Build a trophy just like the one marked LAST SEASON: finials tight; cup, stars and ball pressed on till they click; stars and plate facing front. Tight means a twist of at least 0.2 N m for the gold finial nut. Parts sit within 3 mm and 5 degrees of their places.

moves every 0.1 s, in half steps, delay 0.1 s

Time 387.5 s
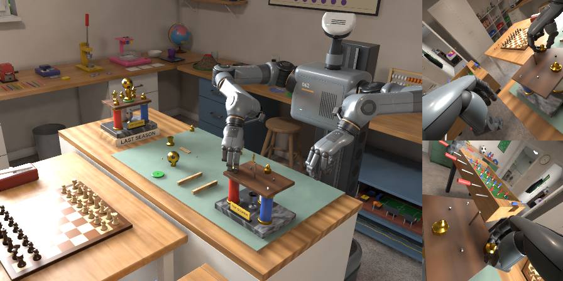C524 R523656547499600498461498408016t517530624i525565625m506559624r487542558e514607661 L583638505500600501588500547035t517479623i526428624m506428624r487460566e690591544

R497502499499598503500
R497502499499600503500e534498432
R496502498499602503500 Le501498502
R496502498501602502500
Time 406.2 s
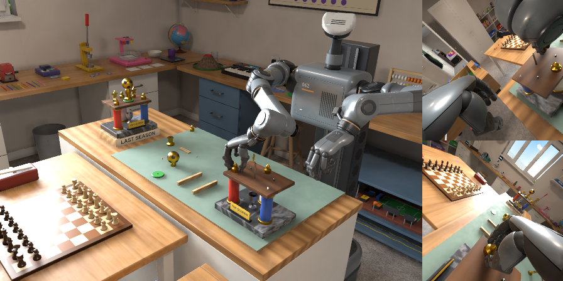C524 R523657547497600502421497561021t514526623i525565624m506561624r486543556e548603622 L583638505500600501588500547035t517479623i526428624m506428624r487460566e690591544

Rt501498500i500503500m500504500
hold
Rm500504500r500499502
Rt501500500i500501500m500504500r500499505
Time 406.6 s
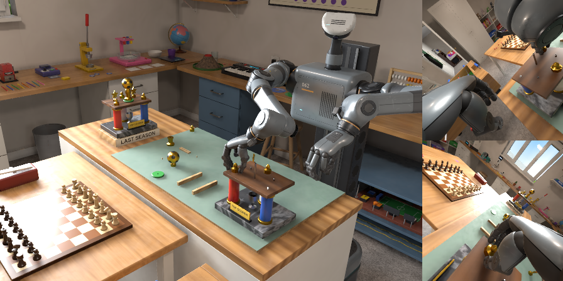C524 R523657547497600502421497561027t515523623i525569625m506565624r486543556e548603621 L583638505500600501588500547035t517479623i526428624m506428624r487460566e690591544

Rm500504500r500499505
Rr500499505
Rt501500500r500499505
Rr500499505
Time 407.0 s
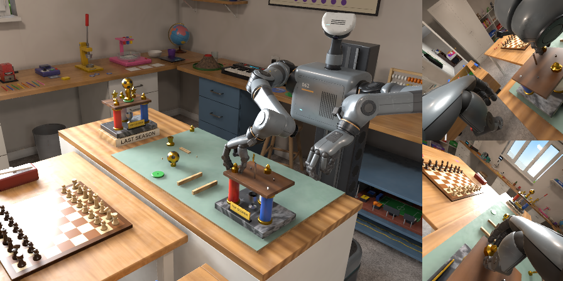C524 R523657547497600502421497561030t516523623i526569625m506569624r487541562e548603621 L583638505500600501588500547035t517479623i526428624m506428624r487460566e690591544

hold
hold
R498500501500468500500
R498498501500434500500e424464553
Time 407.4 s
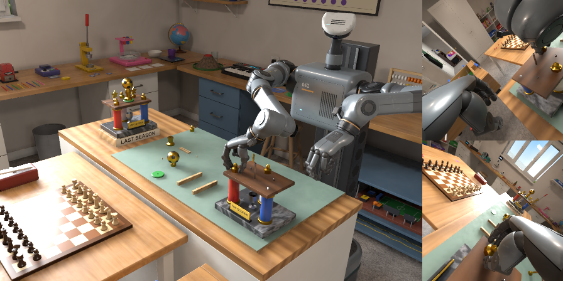C524 R523657547497600502421497561030t517523623i526569625m506570624r487540566e548603621 L583638505500600501588500547035t517479623i526428624m506428624r487460566e690591544

R498498504500418500500
R499500503499410498500e427464570
R500500500499406498500
R500498500500404500500
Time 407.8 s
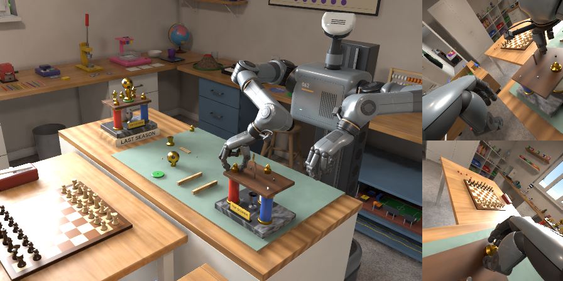C524 R523657547497600500400497507030t517523623i526570625m506570624r487540566e532596634 L583638505500600501588500547035t517479623i526428624m506428624r487460566e690591544

R500500500499402498500e444492578
R500500500499402498500
R498500501499402498500e462500569
R499500498499402498500
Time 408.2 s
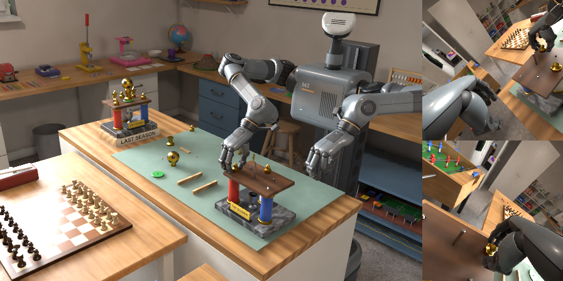C524 R523657546497600499422497438030t517523623i526570625m506570624r487540566e520594651 L583638505500600501588500547035t517479623i526428624m506428624r487460566e690591544

R499500498499408498500
R497498499499418498500e491496525
R496498498499424498500
R498498497499426498500
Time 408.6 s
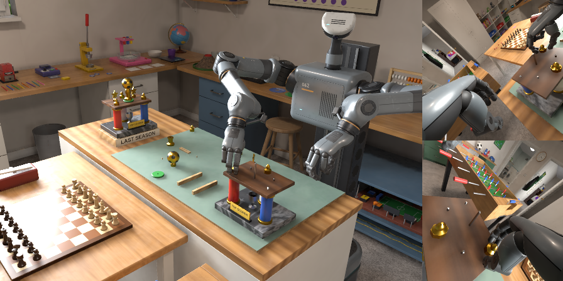C524 R523657547499600498487498401030t517523623i526570625m506570624r487540566e515594662 L583638505500600501588500547035t517479623i526428624m506428624r487460566e690591544

R501500497499428498500
R501498497500426500500e499576477
R497500499501418502500e510584457
R497504502502412499500t500503500i500497500m500498500
